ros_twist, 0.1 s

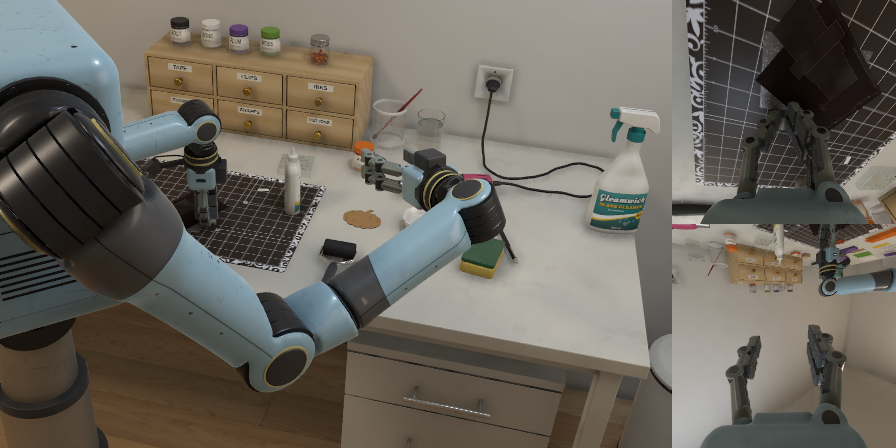R 553 13 319, 9 98 -17, -100 9 0, 60. L 419 424 13, 6 9 -99, 47 88 11, 9. Camera -101 -858 906, 46 70 -55, 85 -52 4

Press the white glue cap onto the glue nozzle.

right_twist: {linear: {x: 0.000, y: -0.001, z: 0.000}, angular: {x: 0.00, y: 0.00, z: 0.00}}
right_gripper: {position: 0.060}
left_twist: {linear: {x: 0.000, y: -0.001, z: 0.000}, angular: {x: 0.00, y: 0.00, z: 0.00}}
left_gripper: {position: 0.007}
